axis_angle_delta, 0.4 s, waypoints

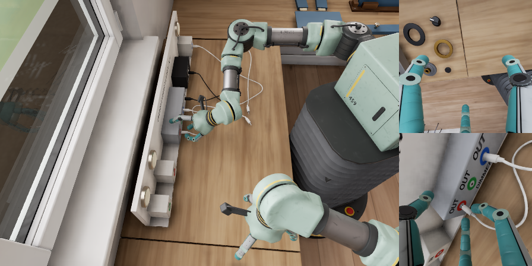R 640 -222 782, 59 -34 -73, -64 36 -68, 60, tips 0 -73 147, 18 11 147, -18 11 147. L 561 243 991, 0 0 -100, 0 -100 0, 142, tips 0 82 147, 71 -41 147, -71 -41 147. Base. Camera 716 337 1690, -11 -50 -86, -96 29 -4

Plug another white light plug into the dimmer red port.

right position: -1.3 0.4 -1.4; rotation: -0.31 -0.64 0.70 11.3; gripper: 6.1; thumb: 0.0 0.0 0.0; index: -0.1 0.0 0.0; middle: 0.0 0.1 -0.1
left position: 0.0 0.0 0.0
base: 0.0 0.0 0.0
